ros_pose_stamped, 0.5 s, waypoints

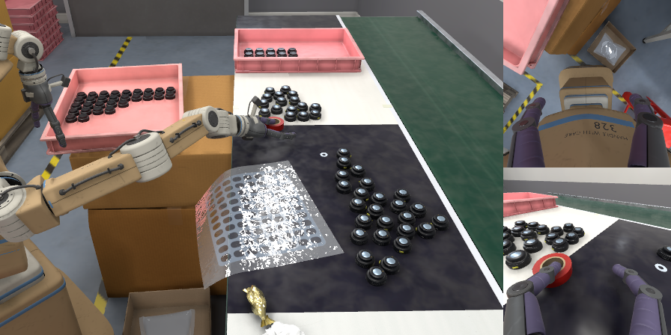R 815 -380 777, 92 -18 -35, -19 -98 0, 80, tips 0 -49 146, 0 48 147. L 285 -13 837, -1 -1 -100, 0 -100 1, 126, tips 0 75 146, 0 -74 147. Camera -102 -1145 1457, 59 57 -57, 70 -72 0
right_pose: {position: {x: 0.8154, y: -0.3796, z: 0.7774}, orientation: {x: 0.818, y: -0.078, z: 0.567, w: 0.053}}
right_gripper: {position: 0.0799}
right_thumb: {thumb_x: 0.0000, thumb_y: -0.0486, thumb_z: 0.1459}
right_index: {index_x: 0.0000, index_y: 0.0479, index_z: 0.1465}
left_pose: {position: {x: 0.2849, y: -0.0133, z: 0.8373}, orientation: {x: 1.000, y: 0.000, z: -0.005, w: 0.003}}
left_gripper: {position: 0.1261}
left_thumb: {thumb_x: 0.0000, thumb_y: 0.0746, thumb_z: 0.1460}
left_index: {index_x: 0.0000, index_y: -0.0740, index_z: 0.1466}

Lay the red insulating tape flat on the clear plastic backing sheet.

right_pose: {position: {x: 0.7837, y: -0.3944, z: 0.7766}, orientation: {x: 0.820, y: -0.077, z: 0.564, w: 0.054}}
right_gripper: {position: 0.0803}
right_thumb: {thumb_x: 0.0000, thumb_y: -0.0484, thumb_z: 0.1460}
right_index: {index_x: 0.0000, index_y: 0.0482, index_z: 0.1465}
left_pose: {position: {x: 0.2851, y: -0.0132, z: 0.8371}, orientation: {x: 1.000, y: 0.000, z: -0.004, w: 0.002}}
